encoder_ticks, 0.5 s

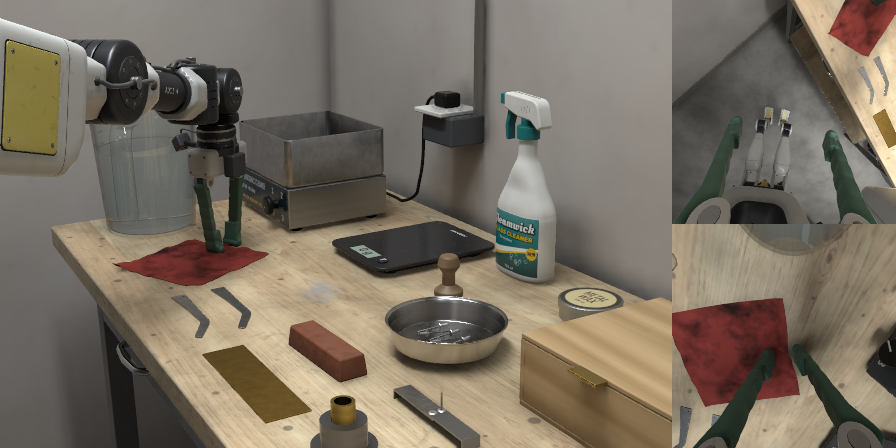R joints 101 -2 -1 11 0 -84 -73, 803 -269 916, 0 0 -100, 97 -26 0, 28. L joints 162 -1 -104 100 -66 43 -166, 432 -27 1208, 0 0 -100, 0 -100 0, 124. Torso joints 466. Camera -558 -918 1392, 91 30 -29, 31 -95 -3
3192,2029,2042,2169,2048,1087,1215,28,3897,2038,867,3186,1296,2532,165,124,466

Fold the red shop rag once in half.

3168,2029,2037,2214,2048,1068,1217,0,3897,2038,867,3186,1296,2532,165,124,466
